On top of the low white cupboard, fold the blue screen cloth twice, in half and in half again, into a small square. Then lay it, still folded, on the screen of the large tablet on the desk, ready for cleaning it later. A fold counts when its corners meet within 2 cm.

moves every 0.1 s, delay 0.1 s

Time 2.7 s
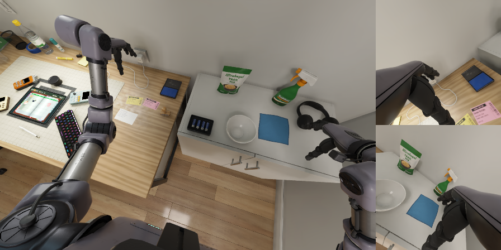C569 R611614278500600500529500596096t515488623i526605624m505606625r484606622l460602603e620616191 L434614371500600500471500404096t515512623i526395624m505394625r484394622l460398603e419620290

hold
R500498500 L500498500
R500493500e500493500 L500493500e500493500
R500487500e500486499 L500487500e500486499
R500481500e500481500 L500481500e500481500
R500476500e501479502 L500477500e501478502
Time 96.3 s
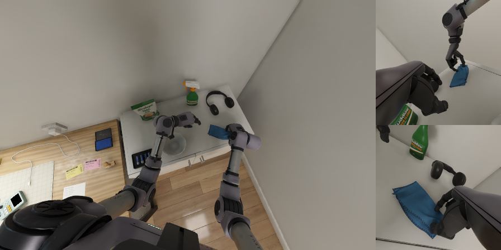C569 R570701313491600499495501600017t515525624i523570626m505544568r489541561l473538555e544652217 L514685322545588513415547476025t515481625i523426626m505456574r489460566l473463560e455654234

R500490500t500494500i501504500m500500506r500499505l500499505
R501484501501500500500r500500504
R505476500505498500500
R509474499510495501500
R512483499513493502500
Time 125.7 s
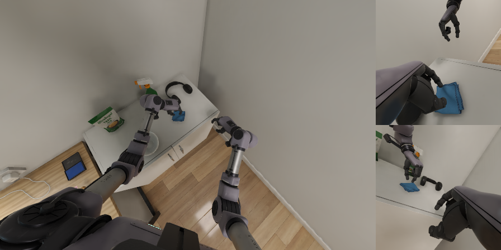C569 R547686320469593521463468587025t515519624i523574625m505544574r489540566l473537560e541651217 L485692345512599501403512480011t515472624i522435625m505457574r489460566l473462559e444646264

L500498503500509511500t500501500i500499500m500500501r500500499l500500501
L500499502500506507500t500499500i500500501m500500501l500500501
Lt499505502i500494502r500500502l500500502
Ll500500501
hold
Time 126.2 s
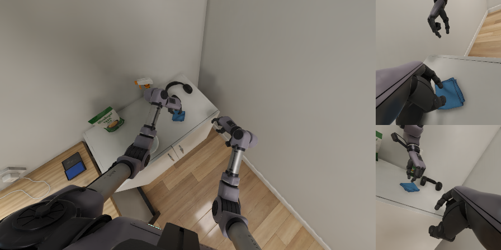C569 R547686320469593521463468587025t515519624i523574625m505544574r489540566l473537560e541651217 L484692346500600500401500490012t515472625i522435626m505457574r489460566l473462559e449644268

hold
L499510501
L498519503
L498518502
L500512500
L500508500
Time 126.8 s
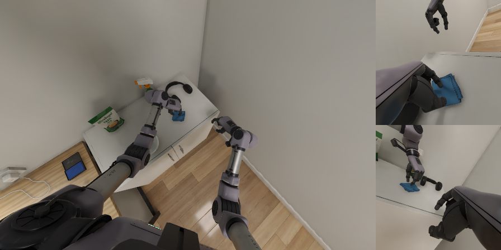C569 R547686320469593521463468587025t515519624i523574625m505544574r489540566l473537560e541651217 L484699347500600500401500489012t515473625i522434626m505457574r489460566l473462560e449643269

L500505500
L500503500
hold
hold
hold
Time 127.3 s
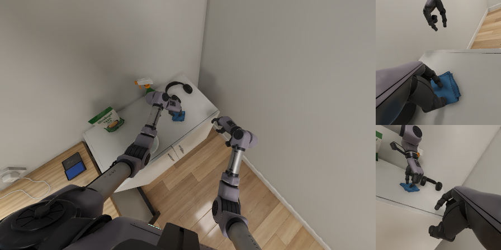C569 R547686320469593521463468587025t515519624i523574625m505544574r489540566l473537560e541651217 L484701347500600500401500489012t515473625i522434626m505457574r489460566l473462560e449643269

hold
L500501500
L500503500
L500503500
L500503500
hold
Lt500498500i500502500
hold
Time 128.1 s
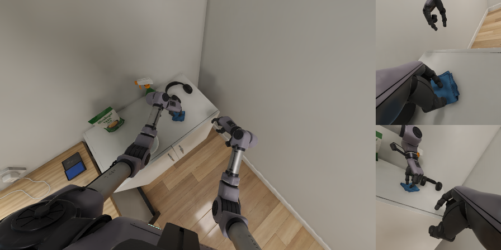C569 R547686320469593521463468587025t515519624i523574625m505544574r489540566l473537560e541651217 L484701347501600500401501489010t515472625i522436626m505457574r489460566l473462560e449643269

Lt500496500i500503500
Lt501494499i500503499r500500499
Lt501490498i500508498m500500497r500500497l500500498
Lt501490497i499509497
Lt500492498m500500497r500500497l500500497
Lt500494498m500500497r500500497
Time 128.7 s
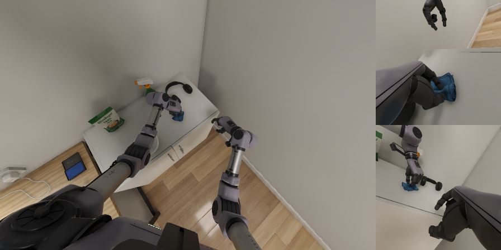C569 R547686320469593521463468587025t515519624i523574625m505544574r489540566l473537560e541651217 L484702347500600500401500489000t515461623i521444623m505456571r489460563l473462557e449643269

L500502499i500503499m500500497l500500498
Lm500500497r500500497l500500498
L500502500i500503499m500500497r500500497l500500498
Lm500500497l500500498
L499503499m500500497r500499497l500499498
Lm500500497l500499498
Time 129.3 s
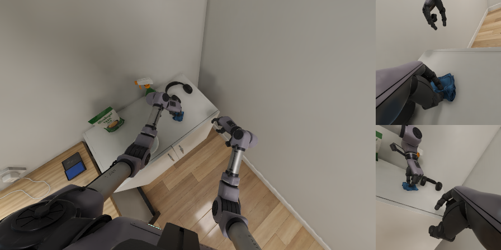C569 R547686320469593521463468587025t515519624i523574625m505544574r489540566l473537560e541651217 L484702347500600500401500489000t515460622i521445623m505456566r489460559l473462554e449643269

Ll500499498
L500502499m500499498r500499499l500499498
hold
Lm500499499r500498499l500499499
L499503499l500499499
hold
hold
L499502499
hold
hold
L500503499
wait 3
L499500499
L499498499
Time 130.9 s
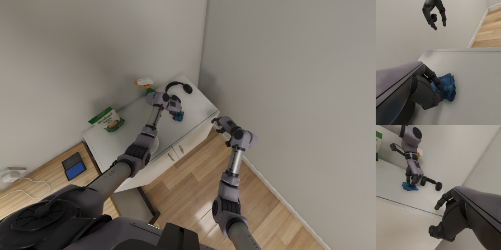C569 R547686320469593521463468587025t515519624i523574625m505544574r489540566l473537560e541651217 L484702347500600500401500489000t515460622i521445623m505455563r488457556l472460550e449643269

L500495500
L500492500
L500489500
L500488500
L500486500
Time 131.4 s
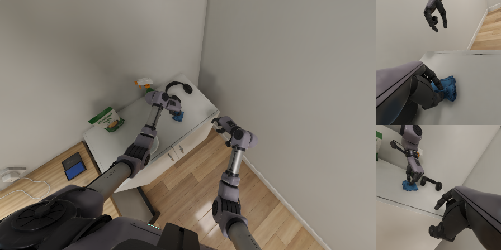C569 R547686320469593521463468587025t515519624i523574625m505544574r489540566l473537560e541651217 L484697347500600500401500489000t515460622i521445623m505455563r488457556l472460550e449643268

L500485500
L500491500
L500497500499500500500
L500500500
hold
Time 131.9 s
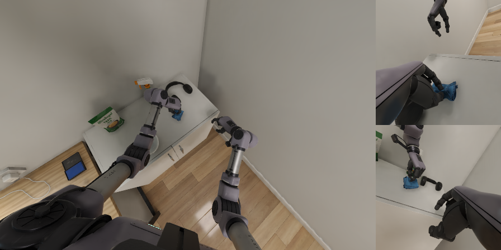C569 R547686320469593521463468587025t515519624i523574625m505544574r489540566l473537560e541651217 L484693347500600500401500489000t515460622i521445623m505455563r488457556l472460550e449643268

hold
hold
R500495492499499500500 L500482500
R499490484498498500500 L500465498
R499489481498498500500 L500462490
R499489480497498500500 L500466481
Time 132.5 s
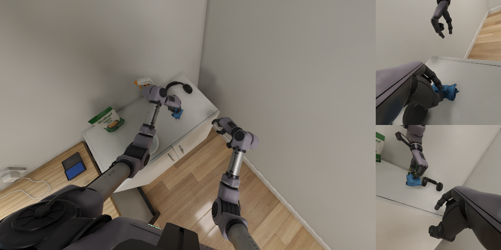C569 R547683316469593518461470587025t515519624i523574625m505544574r489540566l473537560e540652213 L484683346500600500401500489000t515460622i521445623m505455563r488457556l472460550e448644267

R500489480497497499500 L500474472
R499488482497497499500 L500481465
R499488481497497500500 L500486461500500500500
R499489481497498500500 L500489460
R500489481497498500500 L500490459
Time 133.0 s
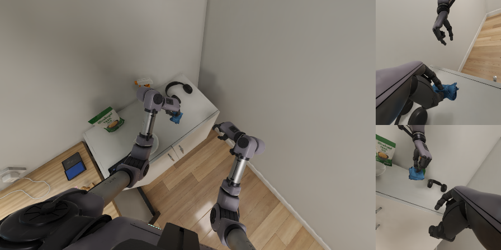C569 R546677305469594512457474587025t515519624i523574625m505544574r489540566l473537560e539653208 L484671329500600501401500489000t515460622i521445623m505455563r488457556l472460550e448650253

R499489482498497500500 L500491461
R499492486498498500500 L500494470
R499495491498499500500 L501496480
L500498491
R500499500 L500499498
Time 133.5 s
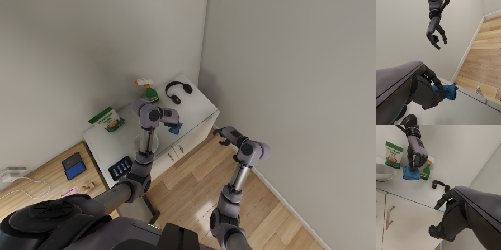C569 R546672297469595508454478586025t515519624i523574625m505544574r489540566l473537560e538654205 L484667313500600501401500489000t515460622i521445623m505455563r488457556l472460550e450653241

hold
hold
hold
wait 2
B499502501
B496505503
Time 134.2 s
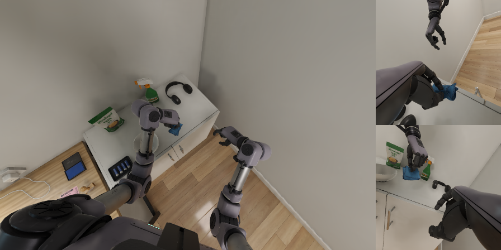C569 R546672297469595508454478586025t515519624i523574625m505544574r489540566l473537560e538654205 L484667313500600500401500489000t515460622i521445623m505455563r488457556l472460550e450653242

B492509506
B489512508
B486515510
B483519513
B481523515
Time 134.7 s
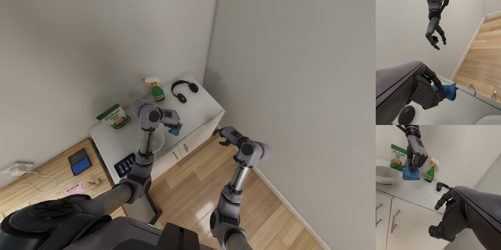C569 R546672297469595508454478586025t515519624i523574625m505544574r489540566l473537560e538654205 L484667313500600500401500489000t515460622i521445623m505455563r488457556l472460550e450653242

B478526517
B475528518
B472531520
B470533522
B467536525
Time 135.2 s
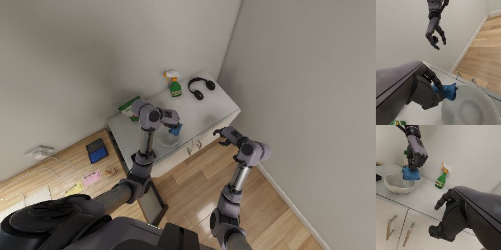C569 R546672297469595508454478586025t515519624i523574625m505544574r489540566l473537560e538654205 L484667313500600500401500489000t515460622i521445623m505455563r488457556l472460550e450653242

B464539526
B462542528
B460544529
B459545530
B457547532
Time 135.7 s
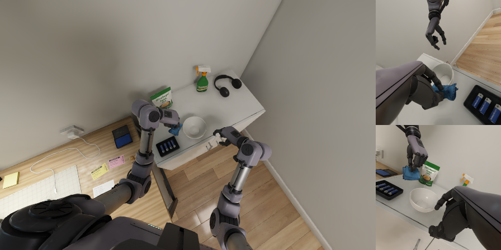C569 R546672297469595508454478586025t515519624i523574625m505544574r489540566l473537560e538654205 L484667313500600500401500489000t515460622i521445623m505455563r488457556l472460550e450653242

R500500499 B455550533
B455550533
B453551534
B451553536
B451553536
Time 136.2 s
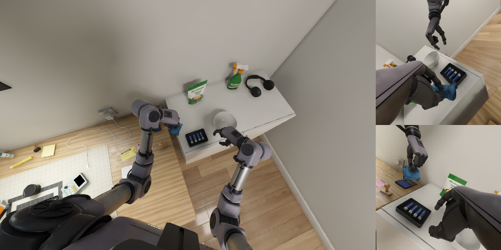C569 R546672297469595508454478586025t515519624i523574625m505544574r489540566l473537560e539654205 L484667313500600500401500489000t515460622i521445623m505455563r488457556l472460550e450653242

B451554536
B450555537
B450555537
B450554536
B450553535
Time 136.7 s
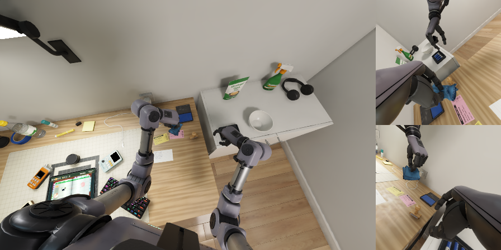C569 R546672297469595508454478586025t515519624i523574625m505544574r489540566l473537560e539654205 L484667313500600500401500489000t515460622i521445623m505455563r488457556l472460550e450653242

B451553536
B452553536
B453552535
B453551534
B453550533
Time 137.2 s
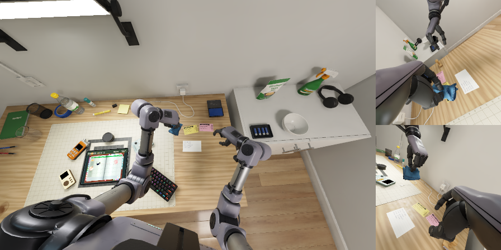C569 R546672297469595508454478586025t515519624i523574625m505544574r489540566l473537560e538654205 L484667313500600500401500489000t515460622i521445623m505455563r488457556l472460550e450653242

B455549532
B457548532
B459545531
B461543529
B463541527
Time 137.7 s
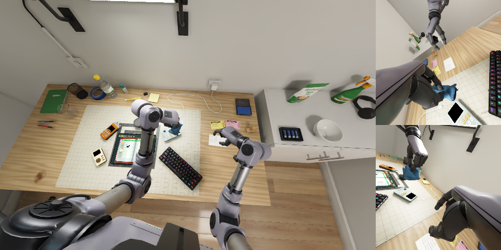C569 R546672297469595508454478586025t515519624i523574625m505544574r489540566l473537560e539654205 L484667312500600500401500489000t515460622i521445623m505455563r488457556l472460550e450653242

B465539525
B469535523
B471532522
B473530520
B476527518
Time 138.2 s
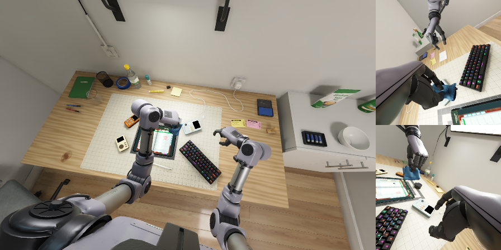C569 R546672297469595508454478586025t515519624i523574625m505544574r489540566l473537560e539654205 L484667312500600500401500489000t515460622i521445623m505455563r488457556l472460550e450653242

B479524516
B482521514
B485518511
B487514509
B490511507
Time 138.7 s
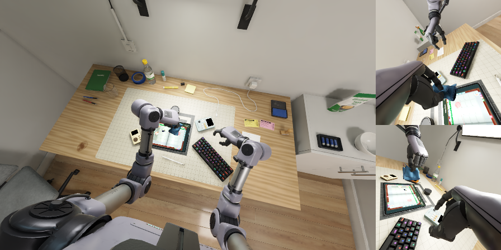C569 R546672297469595508454478586025t515519624i523574625m505544574r489540566l473537560e539654205 L484667313500600500401500489000t515460622i521445623m505455563r488457556l472460550e450653242

B494507505
B497504503
hold
hold
hold
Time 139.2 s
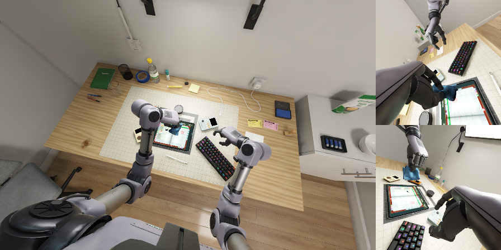C569 R546672297469595508454478586025t515519624i523574625m505544574r489540566l473537560e539654205 L484667312500600500401500489000t515460622i521445623m505455563r488457556l472460550e450653242

hold
hold
L503516503500496500500
L506532506500493500500
L507539506500492500500
L507538507501492500500
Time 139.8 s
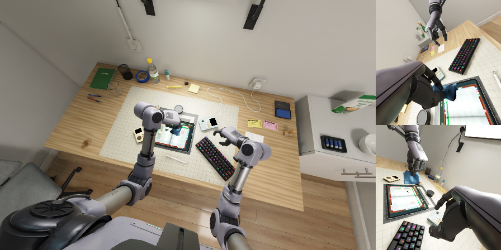C569 R546672297469595508454478586025t515519624i523574625m505544574r489540566l473537560e539654205 L485676314500600500402500483000t515460622i521445623m505455563r488457556l472460550e452654238

L506538507501493500500
L505538505500494500500
L503538503500496500500
L501538501501498500500
L499531500
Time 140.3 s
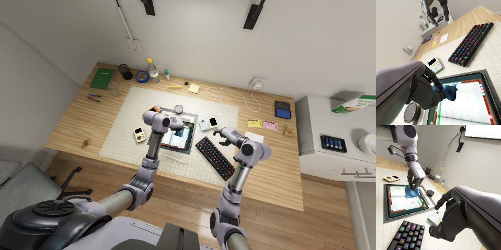C569 R546672297469595508454478586025t515519624i523574625m505544574r489540566l473537560e539654205 L488697317500600499404500472000t515460622i521445623m505455563r488457556l472460550e452654234

L498521500
L497514501
L495511501
L492509502
L489508503
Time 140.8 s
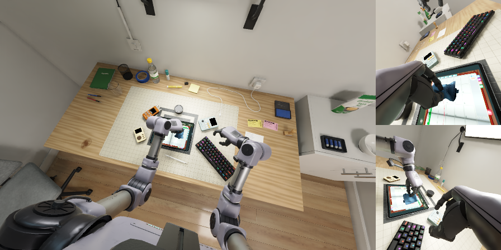C569 R546672297469595508454478586025t515519624i523574625m505544574r489540566l473537560e539654205 L486707317500600500404500472000t515460622i521445623m505455563r488457556l472460550e449654235

L487507503
L486507503
L486508503
L487507503
L490505503
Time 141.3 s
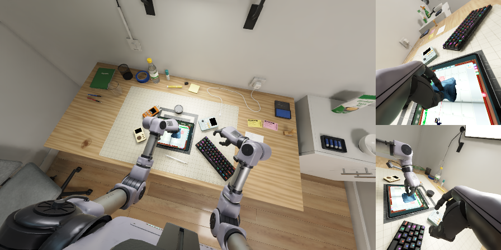C569 R546672297469595508454478586025t515519624i523574625m505544574r489540566l473537560e539654205 L478711319500600500404500472000t515460622i521445623m505455563r488457556l472460550e442655237

L491505502
L494503501
L496501501
L498501500
hold
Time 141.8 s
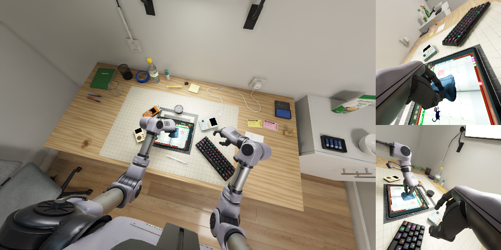C569 R546672297469595508454478586025t515519624i523574625m505544574r489540566l473537560e539654205 L475713320500600500404500472000t515460622i521445623m505455563r488457556l472460550e439654237

L500500500
hold
hold
L500502500
L500504500
L500503500
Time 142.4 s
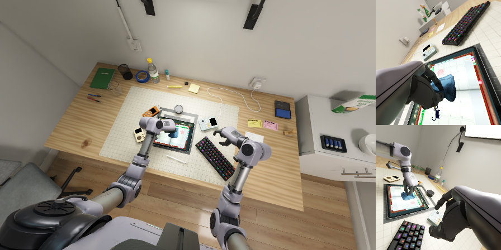C569 R546672297469595508454478586025t515519624i523574625m505544574r489540566l473537560e539654205 L475714320500600500404500472000t515460622i521445623m505455563r488457556l472460550e439654237

L500502500
hold
Li500502500
L499500499t501499500i500501500
Li500501500
L499501499t501502501i500499501m500501503r500501502l500501502
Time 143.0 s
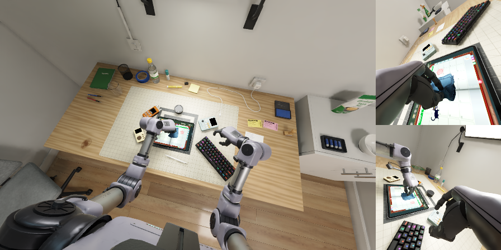C569 R546672297469595508454478586025t515519624i523574625m505544574r489540566l473537560e539654205 L475714320500600500404500472000t515460622i521445623m505455563r488457556l472460550e439654237

L499501500t500506501i500496501m500501506r500503506l500501504
L498501500t500511502i501490502m500501510r500502506l501502508
Lt500511502i501490502m500500509r500503507
Lt500509501i501490502m500500506r500501506
L500501499i501492501l500500502
